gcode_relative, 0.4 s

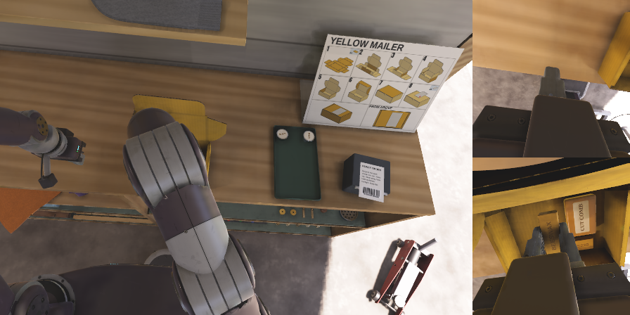R 472 18 86, 17 -2 -99, -2 -100 1, 25. L 409 249 121, 10 0 -99, -2 -100 0, 0. Base. Camera 160 -134 844, 37 -6 -93, 5 -100 8

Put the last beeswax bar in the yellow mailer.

T1 G91 G1 X0.2 Y-0.2 Z-52.2 A0.0 B0.0 C0.0 S20.2
T2 G91 G1 X0.3 Y-0.4 Z-0.1 A0.0 B0.0 C0.0 S0.3
